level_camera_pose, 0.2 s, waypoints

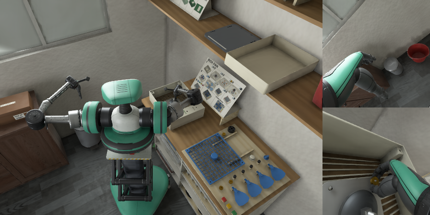R 125 1462 1441, 0 100 0, 13 0 99, 22, tips 15 28 124, 23 66 126, 6 65 126, -10 40 66, -21 39 59. L -614 1176 1211, 0 100 0, 42 0 -91, 96, tips 15 12 123, 21 -106 124, 4 -106 125, -13 -107 122, -28 -104 102. Base. Camera 2271, 0 74 67, 100 1 0
R531866610500600500513500599022t500500500i500500500m500500500r500500500l500500500 L346794553500600500542500409096t500500500i500500500m500500500r500500500l500500500 B500500500

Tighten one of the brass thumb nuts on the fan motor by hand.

R531865610499600500528500596004t502523492i499491496m500492495r500500498l501500497
